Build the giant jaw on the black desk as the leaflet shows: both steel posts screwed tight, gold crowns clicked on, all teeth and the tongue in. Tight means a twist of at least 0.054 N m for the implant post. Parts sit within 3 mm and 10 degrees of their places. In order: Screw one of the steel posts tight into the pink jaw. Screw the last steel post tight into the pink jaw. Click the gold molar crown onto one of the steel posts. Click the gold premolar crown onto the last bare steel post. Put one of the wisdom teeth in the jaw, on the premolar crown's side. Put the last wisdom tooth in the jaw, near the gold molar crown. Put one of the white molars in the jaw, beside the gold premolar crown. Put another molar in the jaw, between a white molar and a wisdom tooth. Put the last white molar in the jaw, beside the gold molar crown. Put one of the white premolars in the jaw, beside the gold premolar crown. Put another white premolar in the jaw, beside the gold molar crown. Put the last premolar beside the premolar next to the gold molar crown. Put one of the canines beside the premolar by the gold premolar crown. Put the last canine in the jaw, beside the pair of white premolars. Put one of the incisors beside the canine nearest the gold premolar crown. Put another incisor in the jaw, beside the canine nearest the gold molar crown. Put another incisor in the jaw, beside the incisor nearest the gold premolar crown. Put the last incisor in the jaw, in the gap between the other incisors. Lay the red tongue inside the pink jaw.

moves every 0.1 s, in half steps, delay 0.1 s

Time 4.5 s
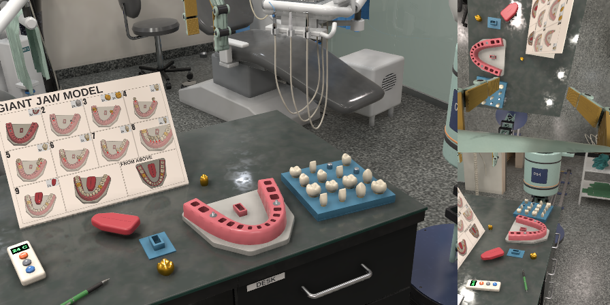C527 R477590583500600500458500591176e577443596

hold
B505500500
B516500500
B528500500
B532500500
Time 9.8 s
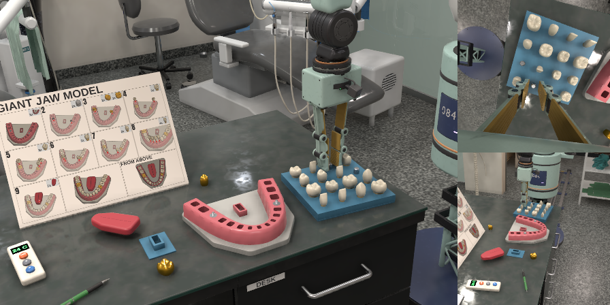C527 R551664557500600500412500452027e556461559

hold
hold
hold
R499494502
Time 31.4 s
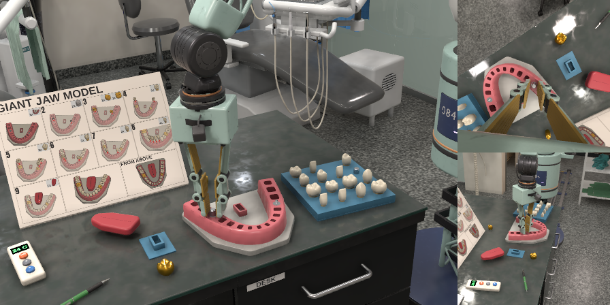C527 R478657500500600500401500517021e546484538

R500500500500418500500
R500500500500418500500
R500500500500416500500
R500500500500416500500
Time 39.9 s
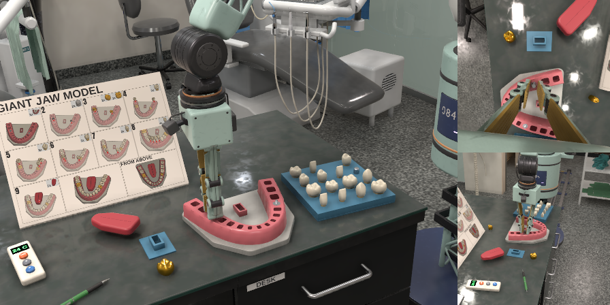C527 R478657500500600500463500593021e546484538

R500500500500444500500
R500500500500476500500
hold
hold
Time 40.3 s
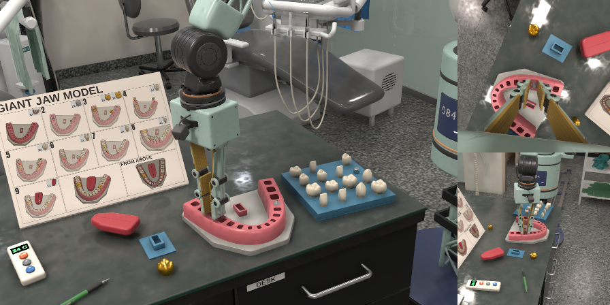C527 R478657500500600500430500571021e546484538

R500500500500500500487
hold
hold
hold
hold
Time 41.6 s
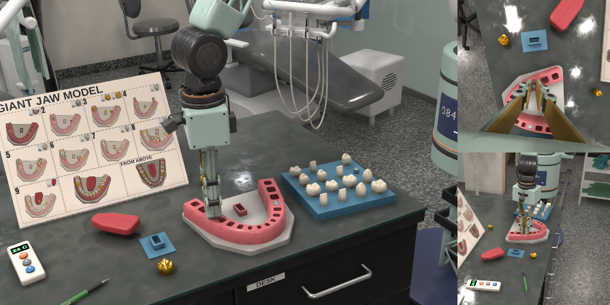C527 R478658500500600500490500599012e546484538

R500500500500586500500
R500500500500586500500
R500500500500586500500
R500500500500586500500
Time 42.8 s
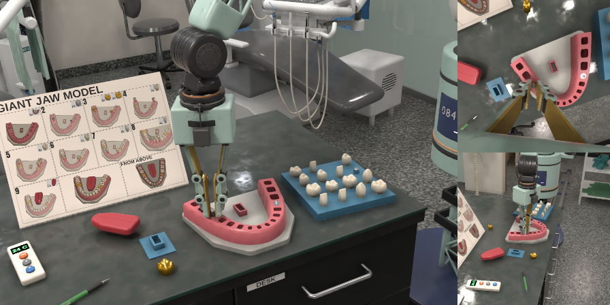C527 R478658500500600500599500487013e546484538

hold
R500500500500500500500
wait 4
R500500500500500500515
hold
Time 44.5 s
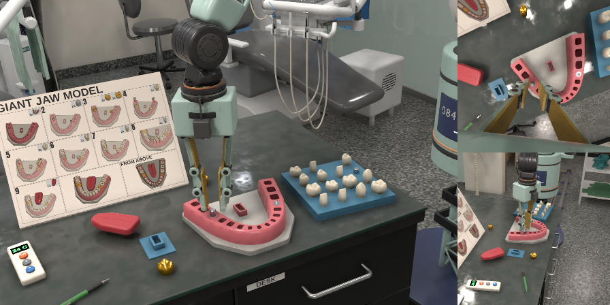C527 R480653501500600500600500493028e548481539

R570488538500430500500
R574494539501430498500
R575498542501430496500
R575500542503430497500
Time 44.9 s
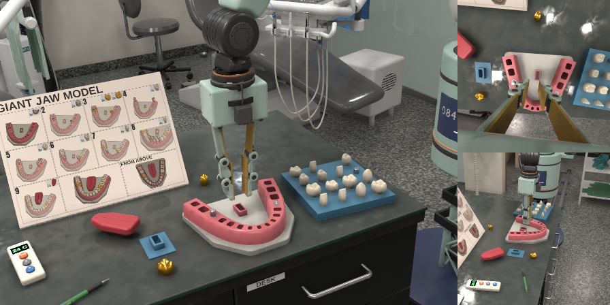C527 R494651509499600499591501541028e554471542

R574498541503430497500
R574500539503430497500
R574500541501432496500
R574500541501432496500
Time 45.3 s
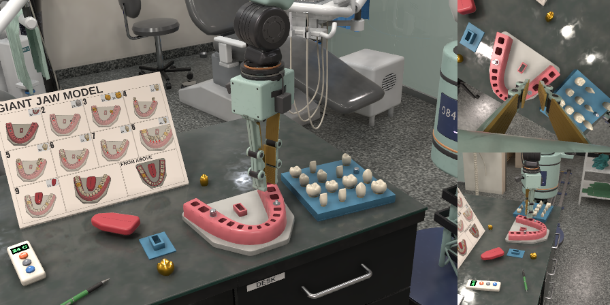C527 R510651517499600500559501580028e560464545

R572498541503430497500
R572500541503430497500
R574500541503432497500
R574500541501432496500
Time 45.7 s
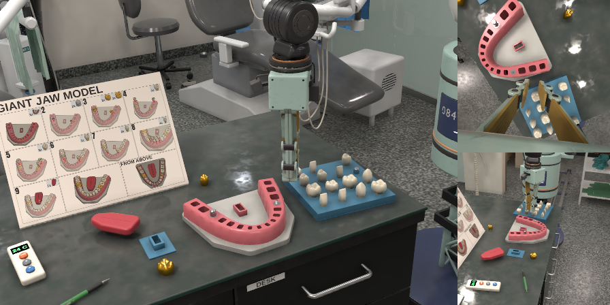C527 R525651526499600500513501599028e564458548

R574500539501430496500
R574500541501430498500
R574500541502432499500
R574500541503432497500
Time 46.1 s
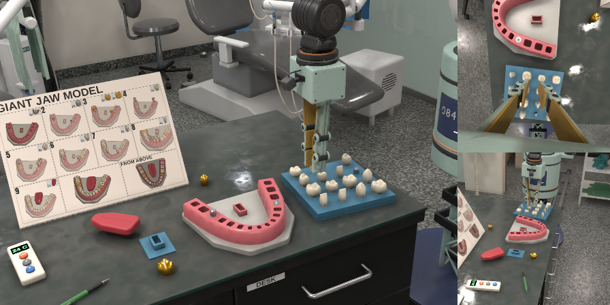C527 R540651534499600499464500593028e568453550

R574500539503430497500
R574502541503430497500
R574502541503430497500
R566504537501434496500
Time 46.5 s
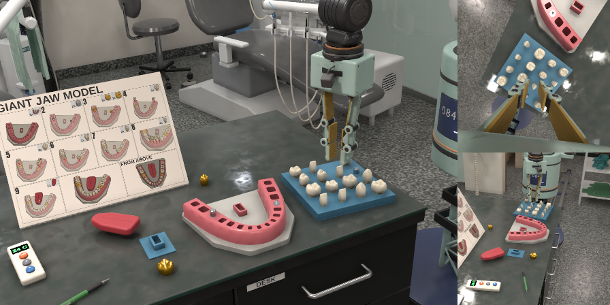C527 R555651543499600500423499564028e571450551

R556508530501440498500
R545510525501448498500
R529512516502468499500
R512510508502488499500
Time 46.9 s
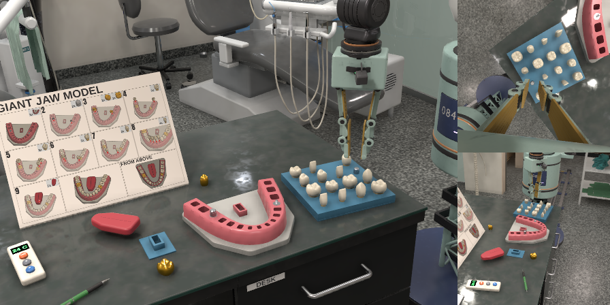C527 R566652549499600499404500528028e572450552

hold
hold
R500500500
hold
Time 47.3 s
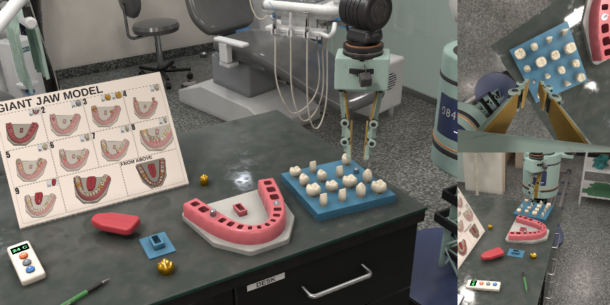C527 R567653549500600500403500526028e571451551

hold
R500508500
R498518499
R498542499
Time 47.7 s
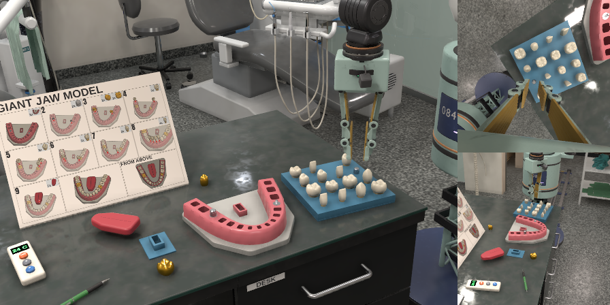C527 R567654549500600500403500526028e570451551

R500556500
R500548500
R500522500
hold
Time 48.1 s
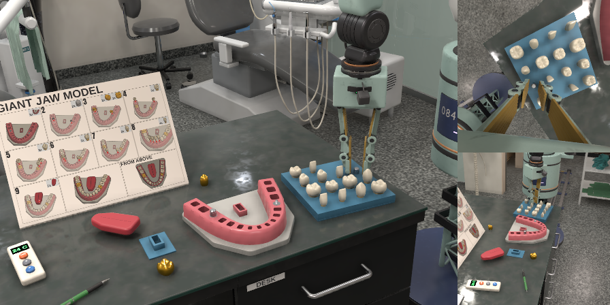C527 R566664549500600500403500526028e562461547

hold
hold
R500500500500500500480
hold
hold
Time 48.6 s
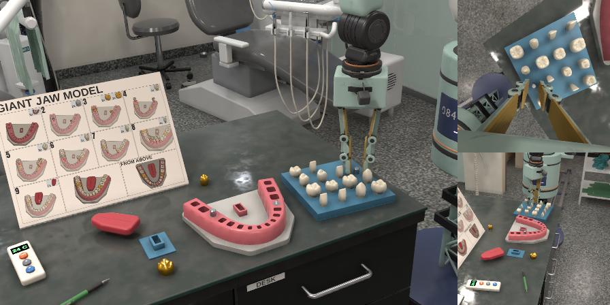C527 R567664549500600500403500526028e562461546

hold
hold
hold
R500478500
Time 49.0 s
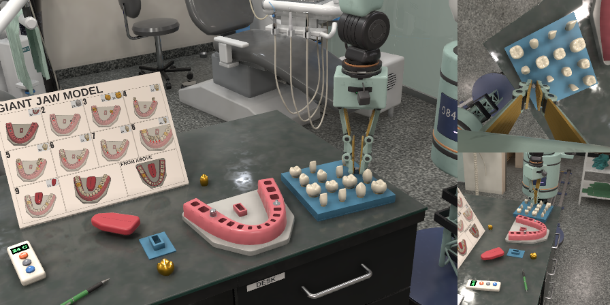C527 R566664549500600500403500526013e561461546

R500440500
R491420493500484500500
R472434480500456500500
R452462464502436499500
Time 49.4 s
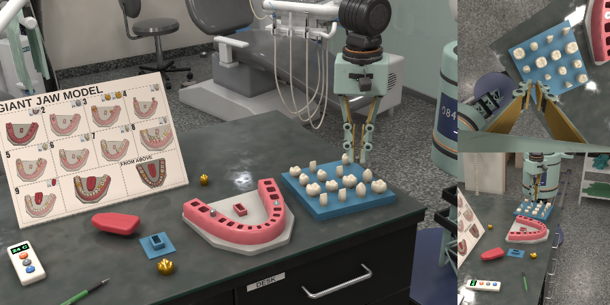C527 R566654549499600499402499522013e570451551

R442480457502432499500
R437488451500434500500
R433494450498432499500
R432498448498428501500
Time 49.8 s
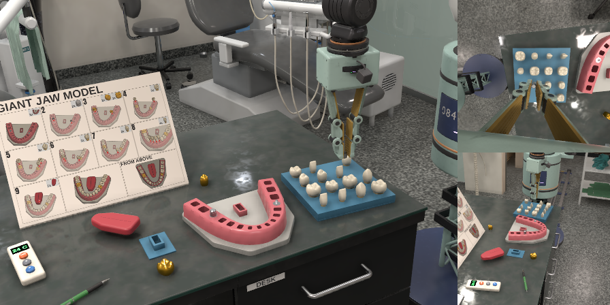C527 R557648542501600501402501482013e575448551

R430500445498428501500
R430498445497428503500
R430500447497428503500
R430502447497426503500
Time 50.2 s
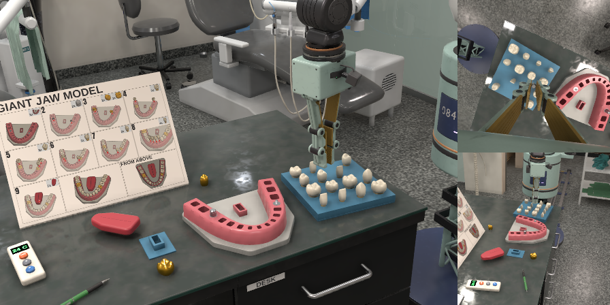C527 R541647530501600501428502431013e572451548

R430502447498426501500
R430504445498428501500
R432506448497428503500
R435510449497428503500
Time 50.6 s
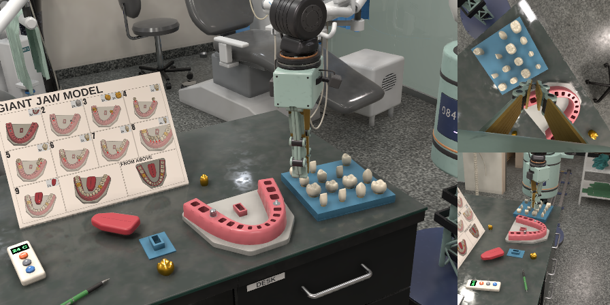C527 R526648519502600501473502404013e568456544

R442520455497428503500
R454526464497436503500
R474520482497462503500
R491510495
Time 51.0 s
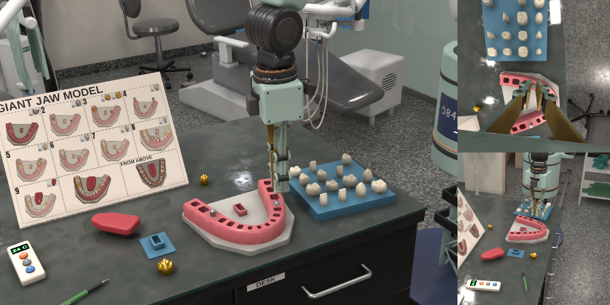C527 R515651509502600501523501403013e563464539

hold
hold
R502498501500500500500
hold
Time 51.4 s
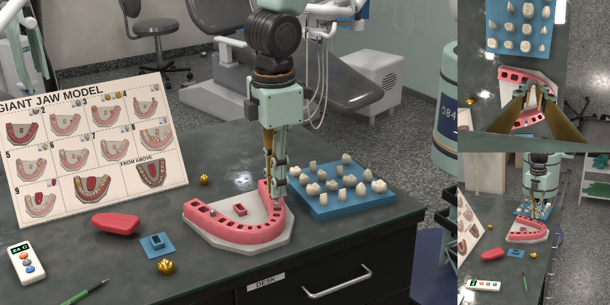C527 R513653509500600500528500404013e562465539

R500502500
R498506499
R498512499
R500512500
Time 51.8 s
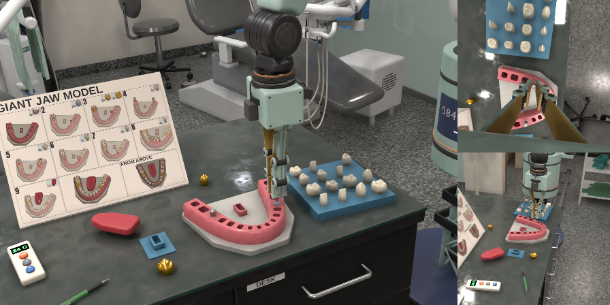C527 R513653509500600500529500404013e562465539

R500512500
R500512500
R500512500
R500512500
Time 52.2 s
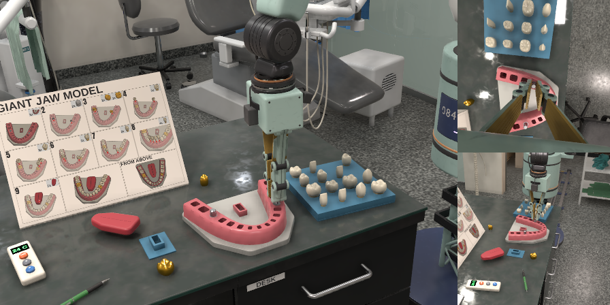C527 R513656509500600500528500404013e561467538

R500510500
R500500500
hold
hold
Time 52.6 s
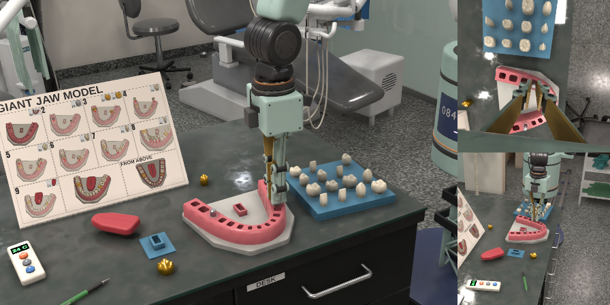C527 R513657509500600500529500404013e560468538

hold
hold
hold
R500500500500534500500
R500502500500568500500
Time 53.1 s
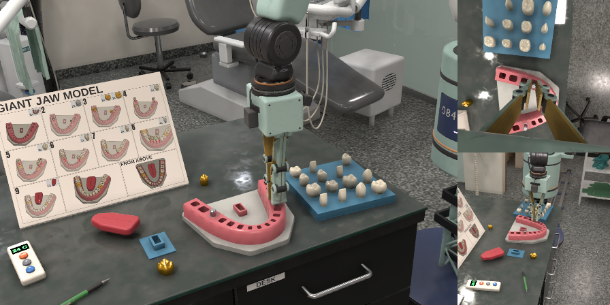C527 R513657509500600500527500404012e560468538

R500502500500584500500
R500502500500584500500
R500502500500584500500
R500502500500584500500
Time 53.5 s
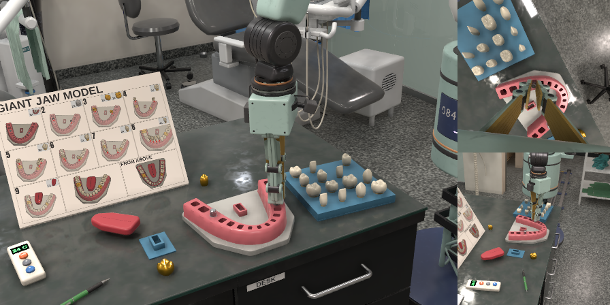C527 R513657509500600500468500405012e560468538

R500502500500584500500
R500502500500586500500
R500502500500584500500
R500502500500584500500
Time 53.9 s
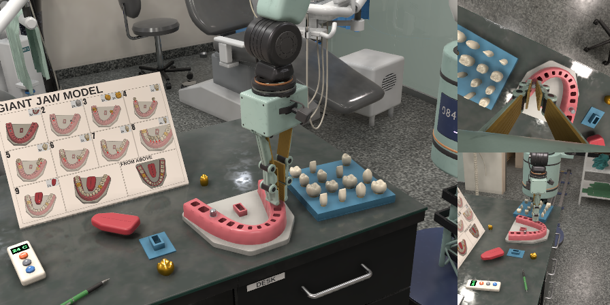C527 R513657509500600500424500435012e560468538

R500502500500584500500
R500502500500584500500
R500502500500584500500
R500502500500584500500
